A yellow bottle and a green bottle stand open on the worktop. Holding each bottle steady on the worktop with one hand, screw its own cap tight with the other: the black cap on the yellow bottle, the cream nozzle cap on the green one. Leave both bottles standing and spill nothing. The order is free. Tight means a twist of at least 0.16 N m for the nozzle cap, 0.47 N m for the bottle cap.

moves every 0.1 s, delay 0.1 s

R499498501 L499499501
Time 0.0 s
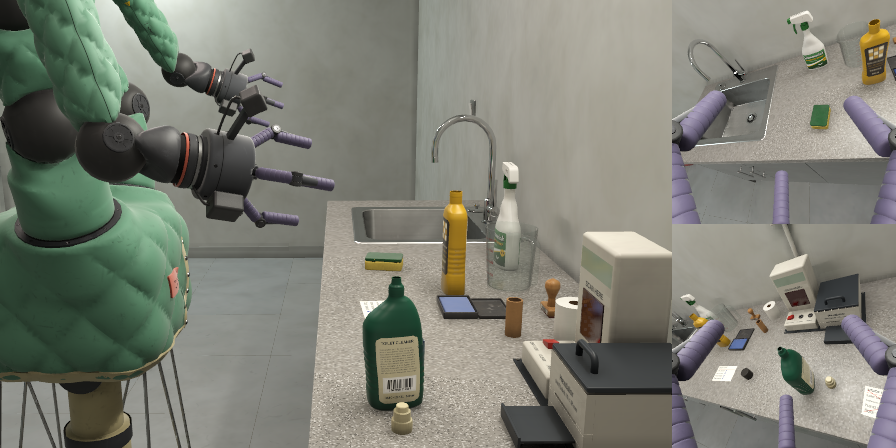C513 R496533467589523540543490410102e406443469 L468519672590535527529499404102e380436605

R499501501 L499501501
R499507501e500509500 L499507501e500508500
R498516501e501517499 L498516501e501517501
R498525501e501525498 L498525501e501524502
R499530501e502530497 L498531501e502529503
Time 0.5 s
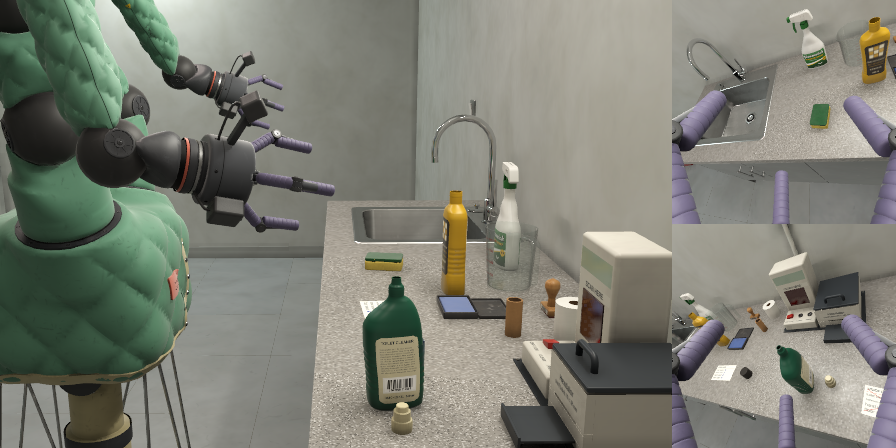C513 R496536467589524540543490410102e406446469 L468522672590535527529499404102e380438605

R499532501e502532497 L499533501e502531503
R499529501e501531499 L499530501e501530501
R499527500e500528500 L499527501e500528500
R498524500e500527500 L498525501e500527500
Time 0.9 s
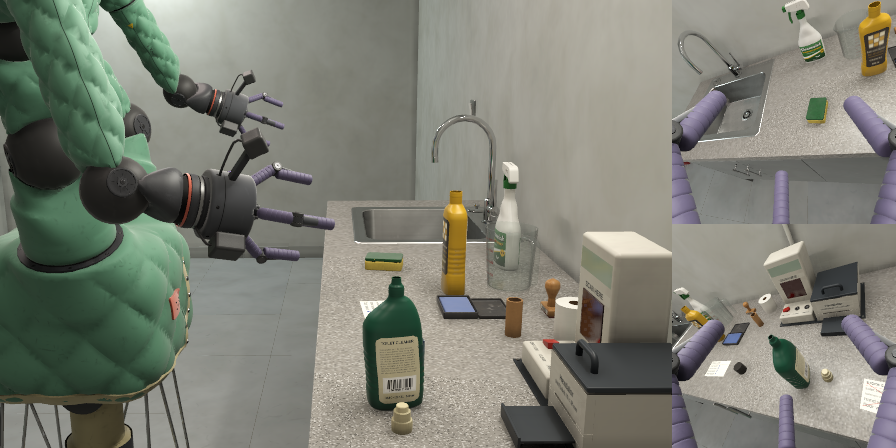C513 R496546467589524540543490410102e407455468 L468532672590535527529499404102e380448606

R498525500e500527500 L498526500e500527500
R499524501e500526501 L499524500e499526500
R499519501e498523503 L499519501e497525496
Re497515504 L499511501e497518496
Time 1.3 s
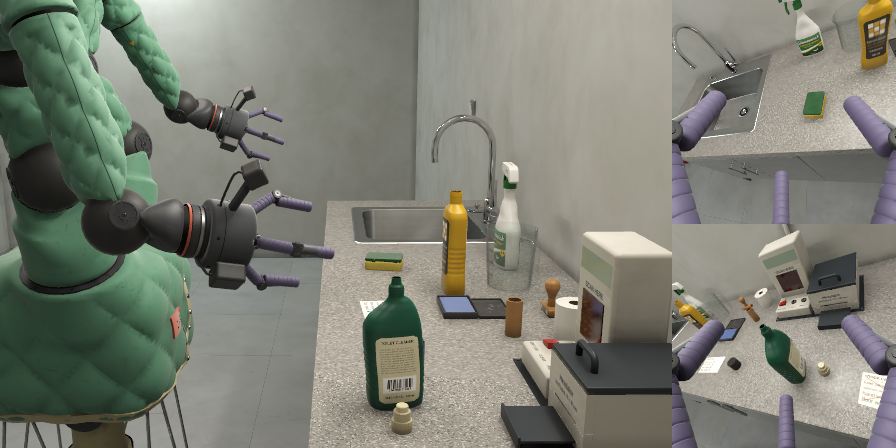C513 R495555467589524540543490410102e407464468 L468541672590535527529499404102e380456606

hold
hold
hold
hold
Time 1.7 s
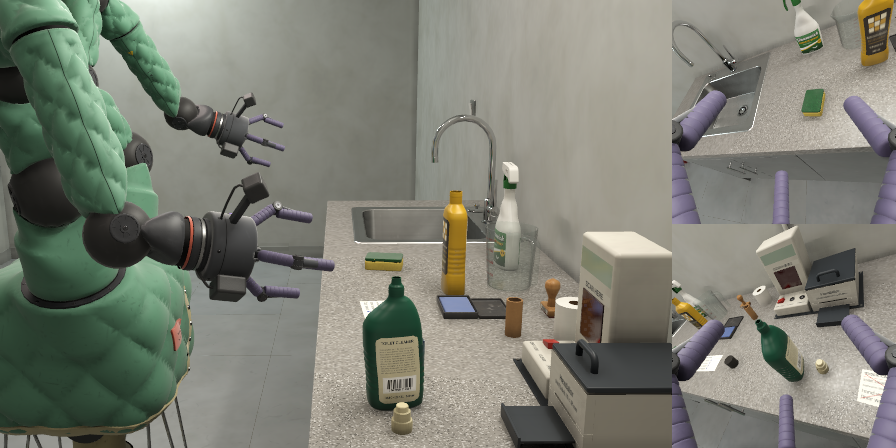C513 R495557467589523540543490410102e406468469 L468544672590535527529499404102e379461605

L504505492495500501460
L510511481490500503500e490498509
L517518468484499505500
L521522460480498507500
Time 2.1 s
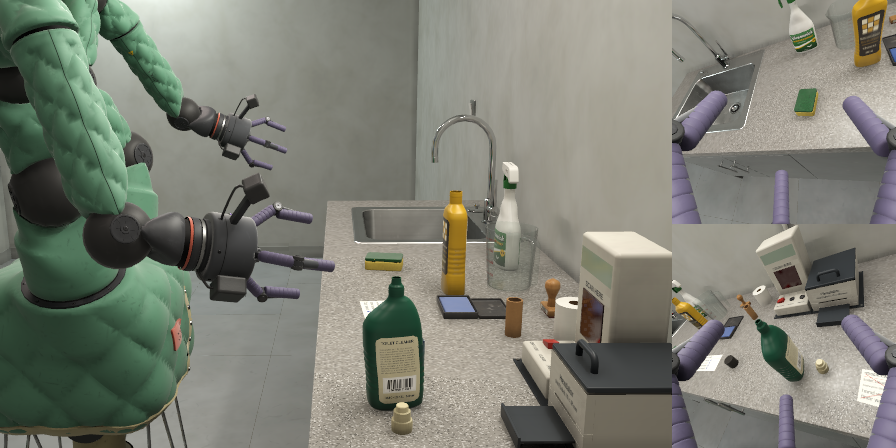C513 R496558467589524540543490410102e406468469 L470546668589538525529494405097e378461606

L524525454478498508500
L525527452478497509500
L526528451478496510500
L527528450478495511500
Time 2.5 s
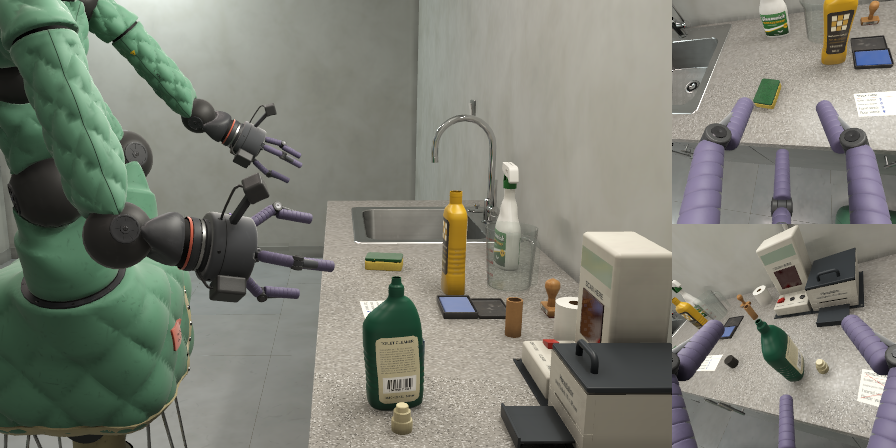C513 R495558467589524540543490410102e406468469 L478555654584551517534474410062e372462613

L526527449478495512500
L526527448479494512500
L526528447480493513500e508546512
L527528447481492513500
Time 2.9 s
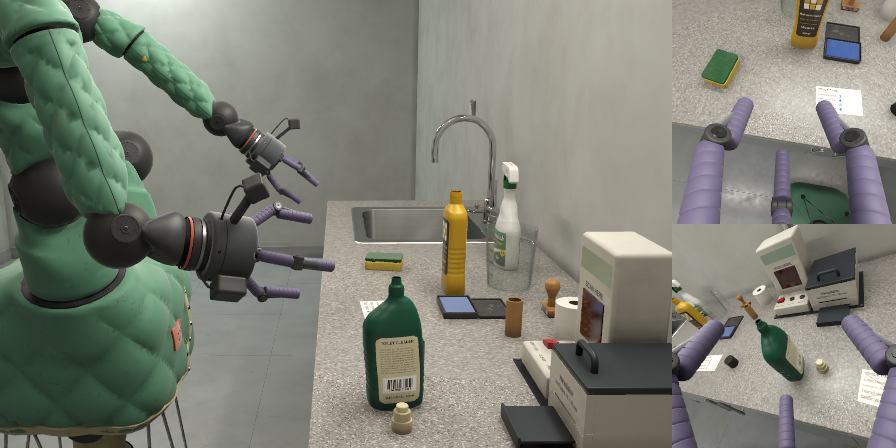C513 R496558467589524540543490410102e406468469 L487564638576565508544459420062e371472621

L528528447482491514500e536526517
L529528448483490514500e550514517
L529530447483489515500e561505514
L529530447484488515500e567503508
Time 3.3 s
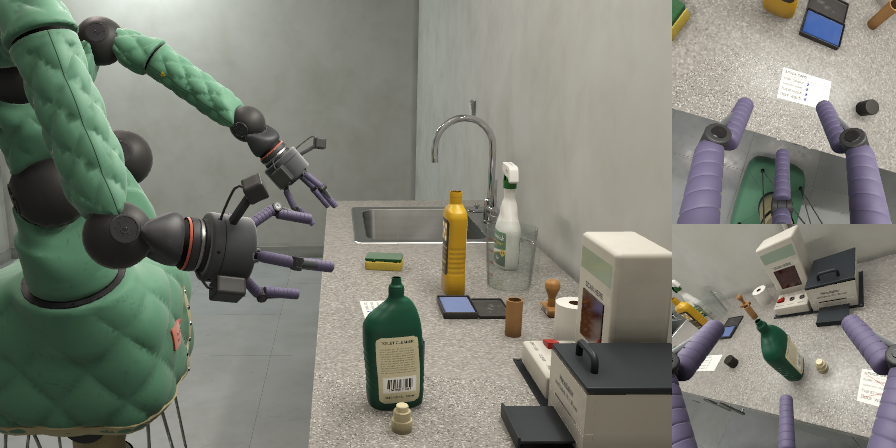C513 R495558467589524540543490410102e406468469 L497574620563578501559452435062e380483625

L529530447486487515500
L529530446487487516500
L529529446489486516500
L528529446490486516500
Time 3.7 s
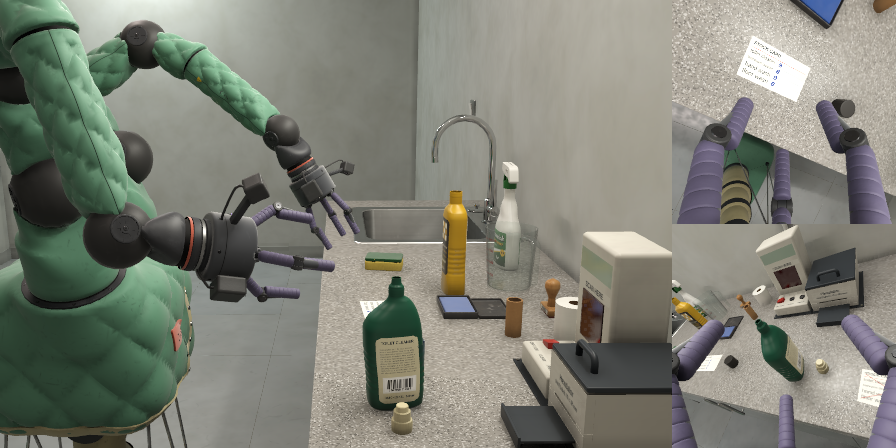C513 R496558467589524540543490410102e406468469 L506584602548588496576456452062e402485626

L528529448492485516500
L527528450493485515500
L527527452494485515500
L526526453496486514500
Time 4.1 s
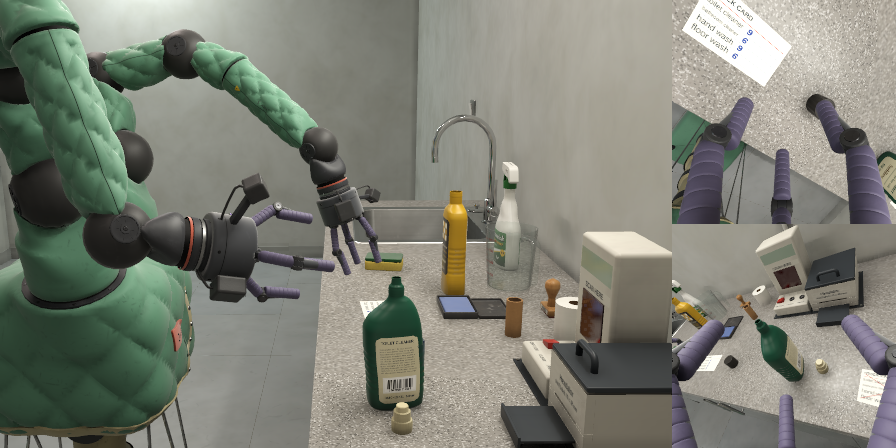C513 R496558467589524540543490410102e405468469 L515594584531595495590469470062e425490619

L525525455497486513500
L522522461498488512500
L517517469499490509500
L511510481
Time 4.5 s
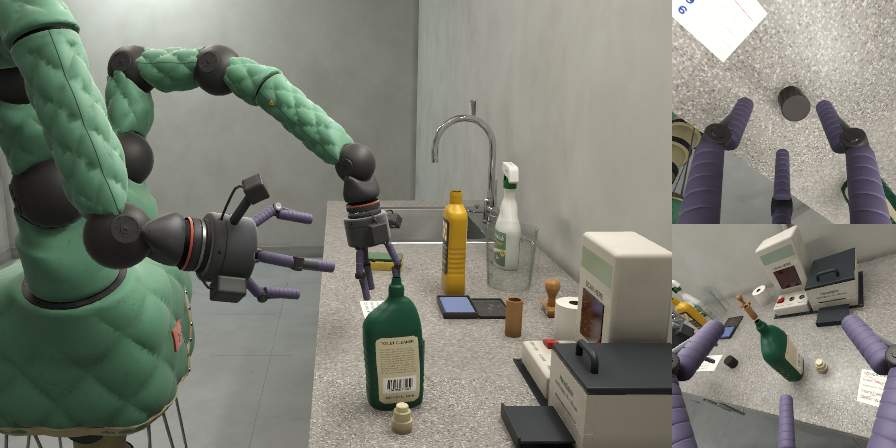C513 R496558467589524540543490410102e405468469 L523602570516599496597483485062e443498608

L504504491500497502500
hold
hold
hold
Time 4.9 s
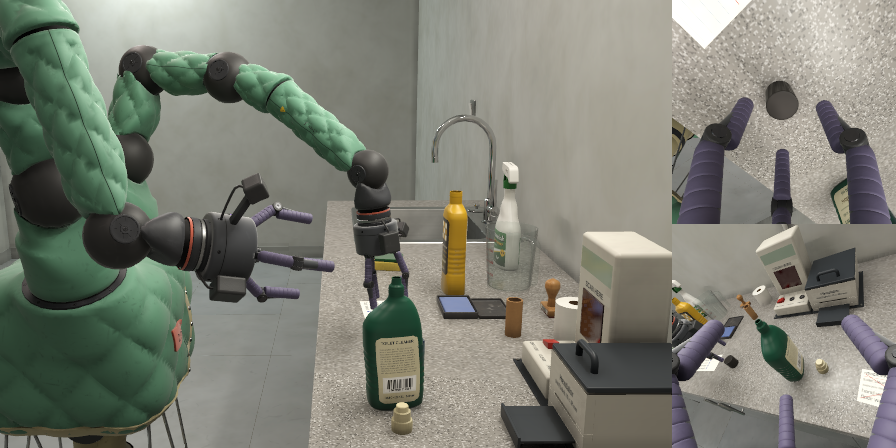C513 R495558467589524540543490410102e405468469 L525604566513599497598486489062e449502604

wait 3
L499497502
L498497503
hold
hold
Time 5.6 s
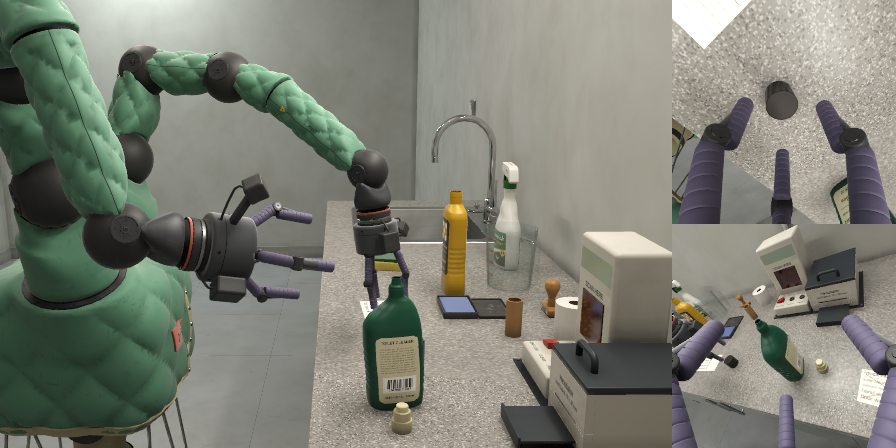C513 R496558467589524540543490410102e405468469 L525604566514599497598486489062e449501604

hold
hold
L500506500500500504500
L500515499501500507500e516517492
L500525498503500510500
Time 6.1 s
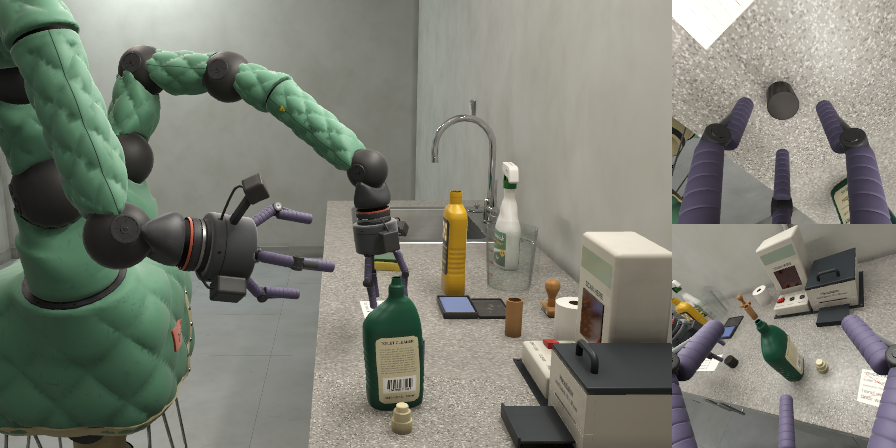C513 R495558467589524540543490410102e405468469 L525604566513599497598487488062e449502604

L500531498503500511500
L500530499
L500527500501500504500
L499521501
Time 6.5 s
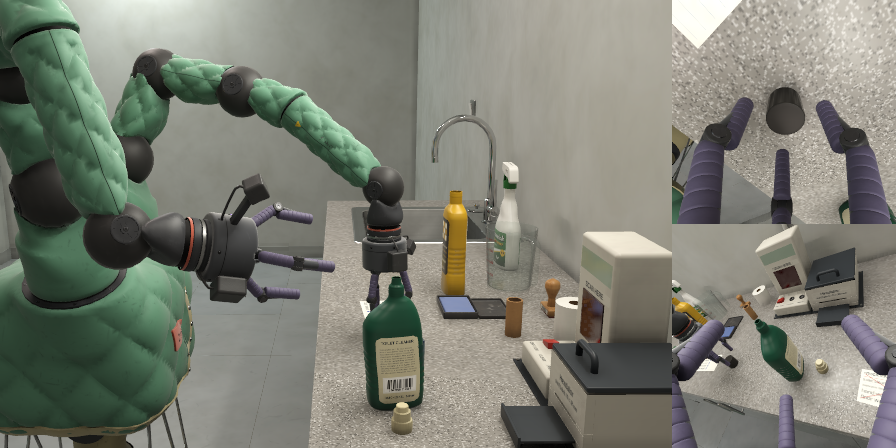C513 R496558467589524540543490410102e405468469 L526613565501600500599499488062e456509600

L498515501
L499509501
hold
hold
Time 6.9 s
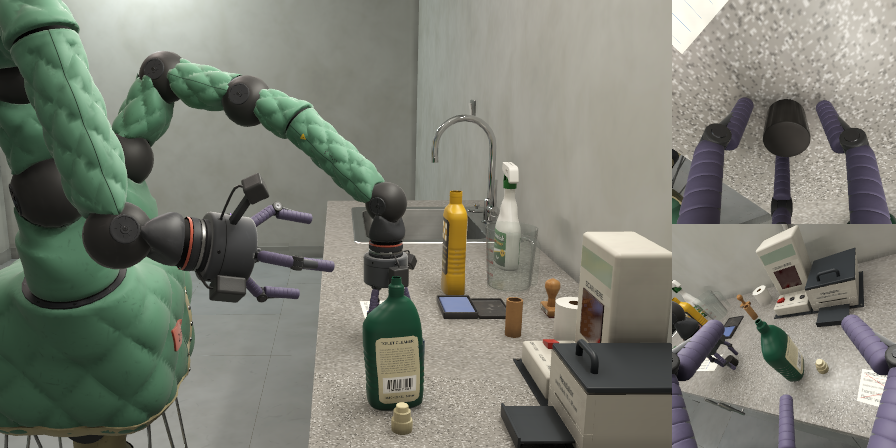C513 R495558467589524540543490410102e405468469 L526620565500600500599500488062e458513599

L499499501500500500460
L498498501500500500460
L498498501500500500460
L499498501
hold
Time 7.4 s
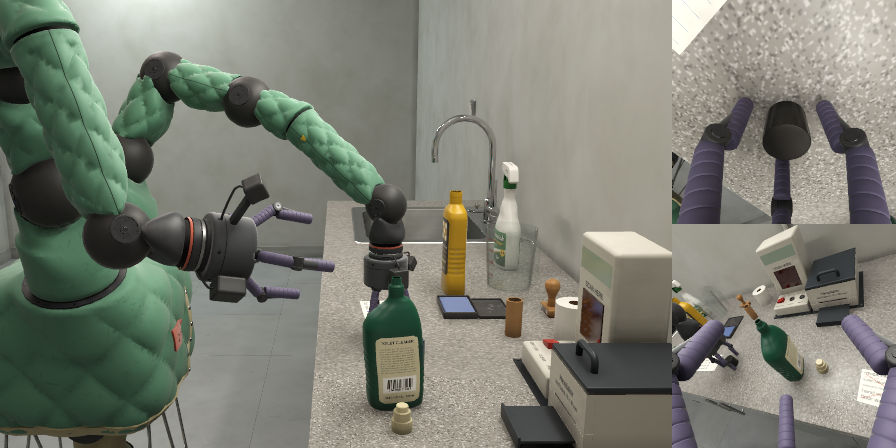C513 R495558467589524540543490410102e405468469 L526620565500600500599500488062e458513599

L499499501500500500460
L499499501500500500460
L499498501500500500490
R500499503 L499497501500500500490
R505499514500498500500 L499488501500500500490
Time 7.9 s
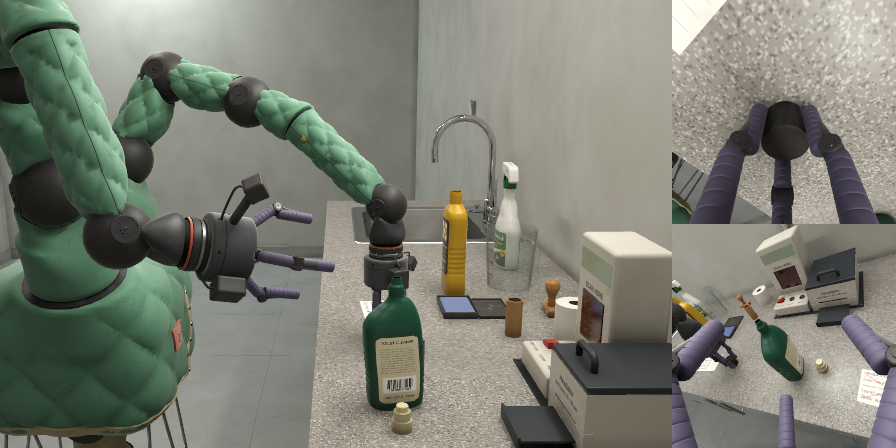C513 R496558467589524540543490410102e405468469 L526620565500600500599500488036e459513599

R511500528500496500500 L499476502
R518500544501493500500 L500461506500498499500
R523500556501491500500 L501451512500497499500
R526501563501489501500 L503446524499494498500e485474516
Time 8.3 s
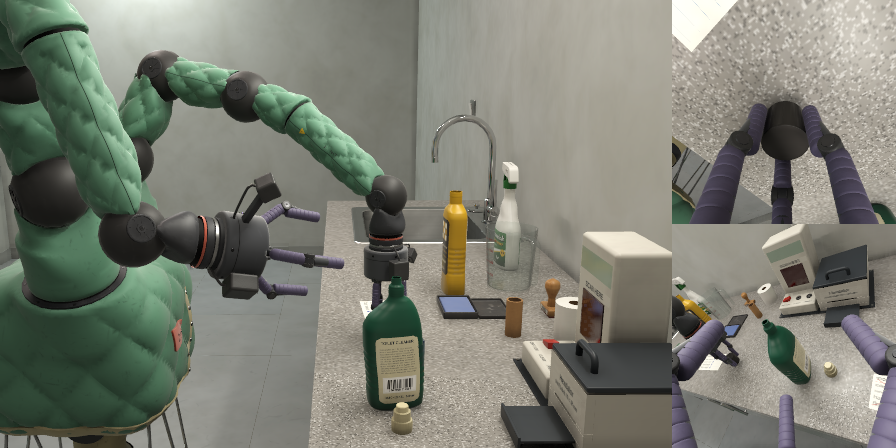C513 R499558474587523543546490412102e407468470 L526614566501600500599500489036e457510600

R528501567501489501500 L505445534499492498500e483474521
R528502568501489501500 L507446543499490497500e483476524
R528502568501489500500 L507447546499490497500e483478524
R528502567501489500500 L507447547499489497500
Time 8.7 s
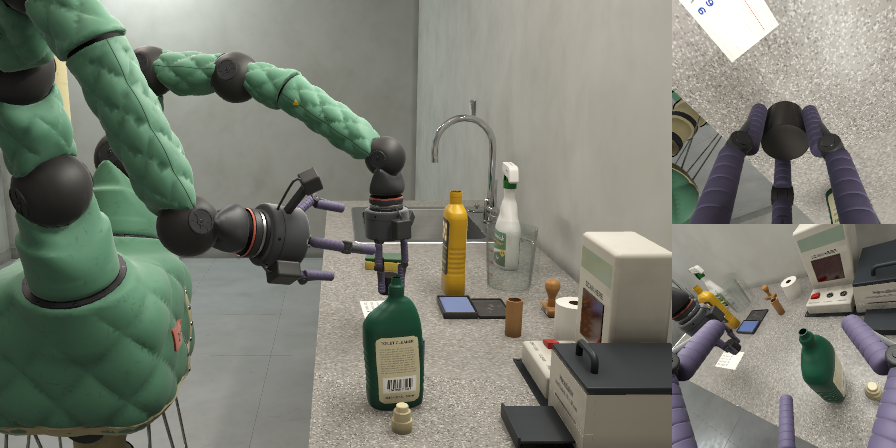C513 R509559494581524554557492418102e414470471 L528597575504600499600496497036e451501607

R528502567501489501500 L507447546499489496500
R528502567501489501500 L507447547500489496500
R528502567501489501500 L507447547500489496500
R528505567501489501500 L507447548500489496500
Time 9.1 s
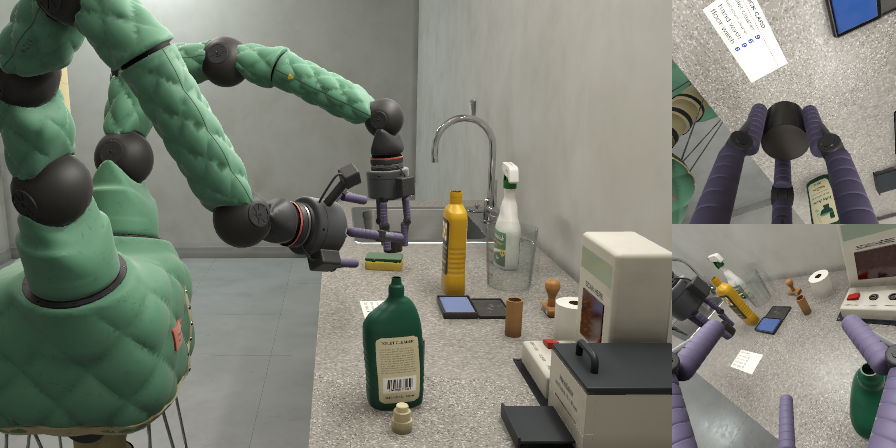C513 R518560516573524564567493426102e425473474 L531580590508600499599492509036e445493614

R528508567501489500500 L508447547500489496500
R527511566501489500500 L507447547500489496500
R527514565501489500500 L507447547500489496500
R527517564501490501500 L507447547500489496500
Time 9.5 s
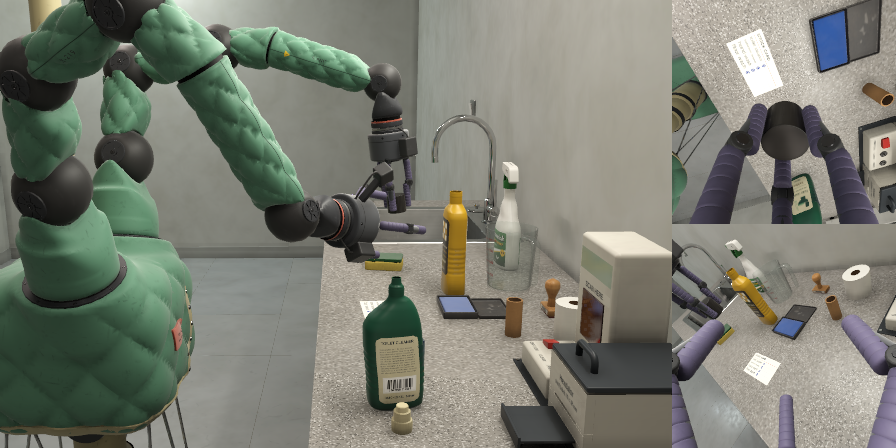C513 R528563538564524573576495435102e439478480 L534563605513599500597487521036e440487621

R527521563500490501500 L507447547500489496500e498492512
R527523562500490501500 L507447546501489496500
R526525561501490501500 L507449545501489496500
R526526561501490501500 L506455539501490497500
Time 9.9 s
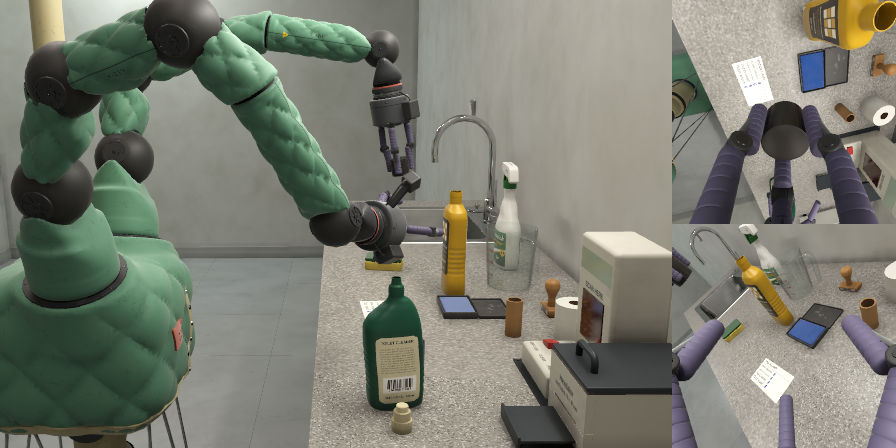C513 R538570558555524580583496445102e454486489 L536546621517598501593483533036e438483625

R526527561501490501500 L504465531500492498500
R526527560501490501500 L502477518
R526527560500490501500 L500488509
R526527559500490501500
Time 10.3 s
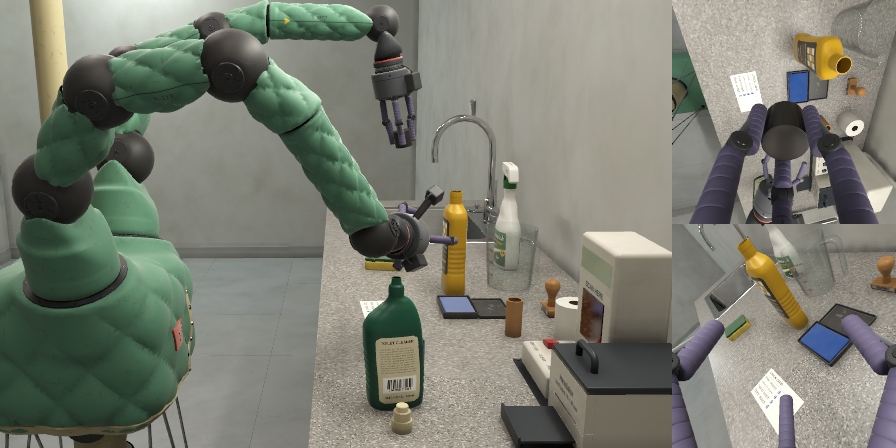C513 R547579578544524586589498455102e467498501 L539534632520598503589480542036e439481628

R526527559500490501500
R526527559501491501500
R525526558501491501500
R521522550501492500500
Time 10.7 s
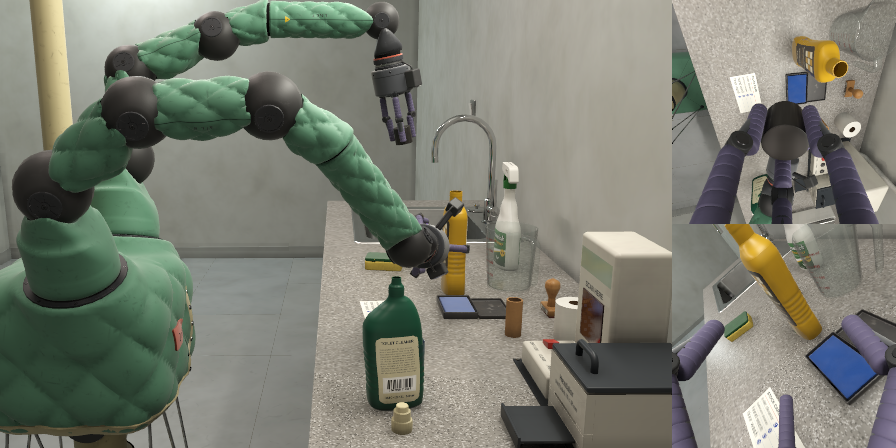C513 R556588598533525591594499466102e478513514 L539533633520598504588480542036e439480628

R516517539500494500500
R510510523
hold
hold
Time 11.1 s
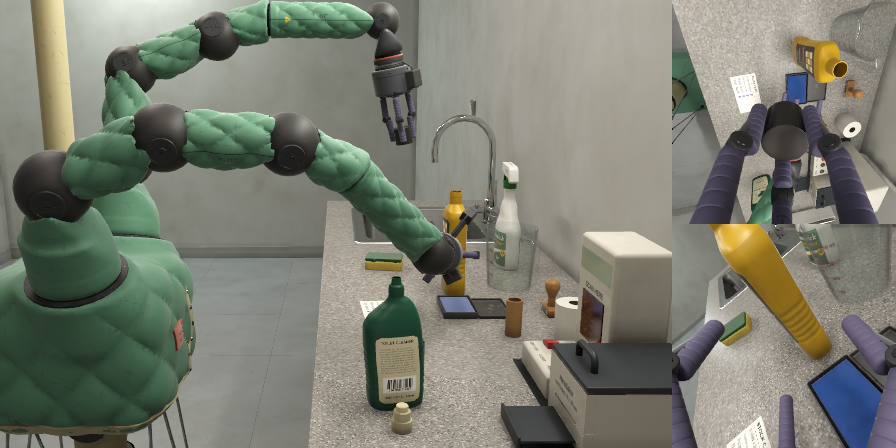C513 R562595613525525594597500474102e483527525 L539533633520598504588480542036e438480628

hold
hold
hold
hold
hold
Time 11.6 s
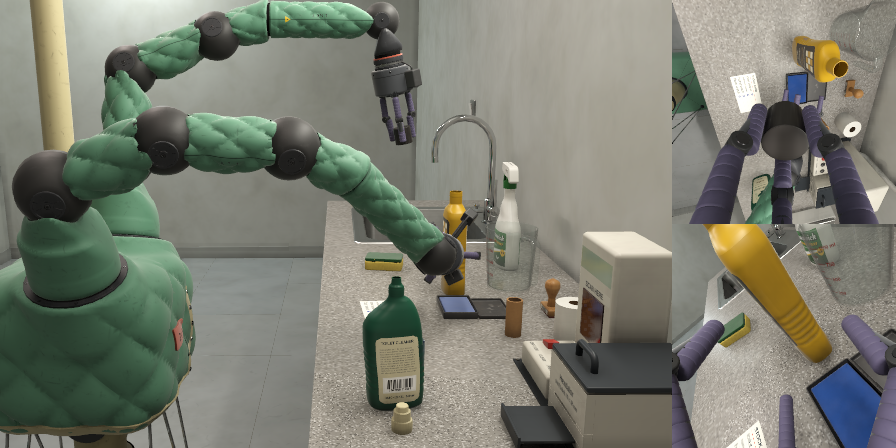C513 R563595613526524594596500474102e483528526 L539533633520598503588480542036e439480628

R498496498 L498498497
L498498496
R498496498
hold
hold
